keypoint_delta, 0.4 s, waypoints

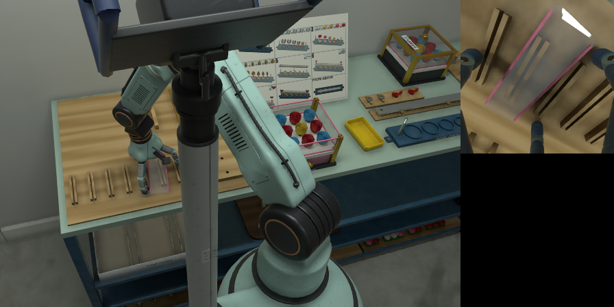R -156 995 790, 13 99 5, -94 14 -30, 132, tips 0 -74 146, 64 37 147, -64 37 147. Base. Camera 1030, 5 75 66, 100 -7 0

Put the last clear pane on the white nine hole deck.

R501505500504499501495500498i500500501m500500500 B500500500
